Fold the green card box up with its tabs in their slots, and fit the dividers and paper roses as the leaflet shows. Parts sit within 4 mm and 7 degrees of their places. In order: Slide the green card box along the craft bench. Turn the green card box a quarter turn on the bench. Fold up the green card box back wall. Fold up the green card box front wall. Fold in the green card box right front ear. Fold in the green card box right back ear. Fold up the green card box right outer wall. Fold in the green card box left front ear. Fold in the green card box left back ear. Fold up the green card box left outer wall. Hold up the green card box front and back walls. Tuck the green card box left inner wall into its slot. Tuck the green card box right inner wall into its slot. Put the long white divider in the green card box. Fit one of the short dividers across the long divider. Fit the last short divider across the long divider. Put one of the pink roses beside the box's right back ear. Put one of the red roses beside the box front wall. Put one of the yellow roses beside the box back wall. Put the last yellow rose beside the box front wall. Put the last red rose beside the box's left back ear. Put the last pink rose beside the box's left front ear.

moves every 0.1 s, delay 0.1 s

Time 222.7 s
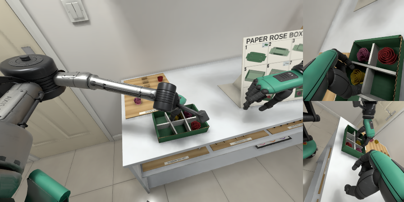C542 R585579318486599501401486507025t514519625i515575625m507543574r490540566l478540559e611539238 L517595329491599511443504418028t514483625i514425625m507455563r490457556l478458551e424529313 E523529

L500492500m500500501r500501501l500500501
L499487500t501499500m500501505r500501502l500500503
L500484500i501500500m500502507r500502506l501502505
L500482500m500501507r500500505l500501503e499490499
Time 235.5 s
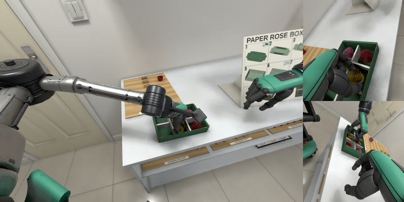C542 R585579318486599501401486507025t514519625i515575625m507543574r490540566l478540559e611539238 L519594314510599489444497417021t515479624i515430625m506456563r490457556l478459551e416530310 E523529

L500501500t500497500i500503500
Lt500501500i500499500
Lt500501500i500499500
Lt500502500i500498500
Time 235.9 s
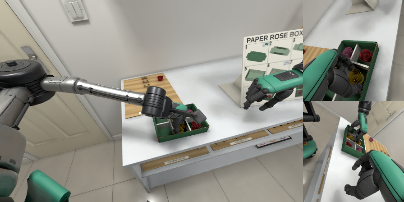C542 R585579318486599501401486507025t514519625i515575625m507543574r490540566l478540559e611539238 L519595314510599489444497417024t515480625i515428626m506456563r490457556l478459551e416531310 E523529

Lt500502500i500498500
Lt500502500i500498500
Lt500501500
Li500499500m500500501
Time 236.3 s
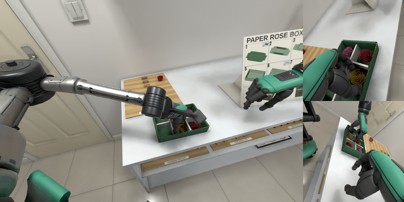C542 R585579318486599501401486507025t514519625i515575625m507543574r490540566l478540559e611539238 L519595314510599489444497417027t515482625i515426626m506456563r490457556l478459551e416531310 E523529

L500499500m500501503r500501502l500501502
L500497499t500499500m500501505r500500503l501502503
L500492499m500500506r500500504l501502505
L501488499m500500506r500501503l500500503
